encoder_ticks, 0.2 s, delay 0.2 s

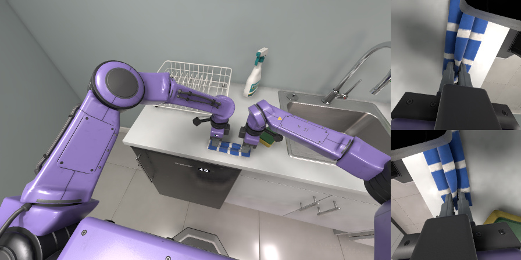R joints 85 33 85 90 57 100 121, 523 -113 27, -3 1 -100, 100 -7 -3, 12. L joints 115 2 43 79 -29 -67 -19, 526 19 26, -3 0 -100, -100 -1 3, 12. Torso joints 757. Camera 124 17 598, 61 14 -78, 23 -97 0
3018,2423,3017,3077,2692,3189,3420,12,3357,2070,2535,2947,1716,1291,1830,12,757

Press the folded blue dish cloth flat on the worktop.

3025,2381,3008,2982,2763,3260,3326,22,3305,2064,2559,2852,1827,1153,1803,23,757
